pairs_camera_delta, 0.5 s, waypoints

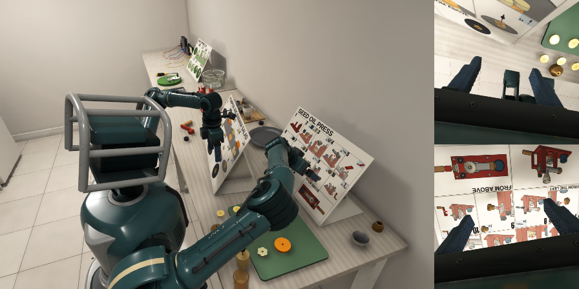R 312 92 962, 60 39 70, -54 -44 71, 110. L -11 31 1008, 5 83 55, 31 51 -80, 76. Base. Camera 785, -5 -83 -55

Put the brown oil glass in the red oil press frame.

R: position x=+25 y=+60 z=-67 rotation rx=-3.2 ry=+1.3 rz=+9.2 grip=-14 | L: position x=+0 y=+0 z=+0
